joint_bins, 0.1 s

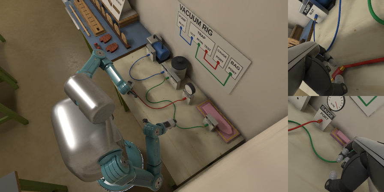R joints 29 21 -38 138 1 -107 42, 432 -127 93, 12 0 -99, 99 2 12, 14, tips 17 26 106, 17 68 108, 6 43 74. L joints 71 56 -97 135 33 -110 119, 362 296 8, -14 15 -98, -73 -69 0, 15, tips 17 -26 107, 17 -68 108, 6 -44 74. Torso joints 277. Base. Camera 172 -425 1179, 19 46 -87, 88 -48 -6

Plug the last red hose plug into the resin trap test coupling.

128 128 128 128 128 128 128 37 128 128 128 128 128 128 128 128 128 127 128 128 128 127 128 128 40 128 128 128 128 128 128 128 128 128 128 128 128 128
